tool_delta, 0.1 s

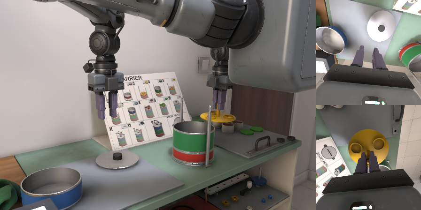R 237 246 1045, 0 100 0, 61 1 -79, 12. L -150 218 812, 0 100 0, 80 0 60, 28. Base. Camera 414, 0 23 97, 100 -1 0

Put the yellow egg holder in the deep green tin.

R468523496500500513488 L500500500 B500500500
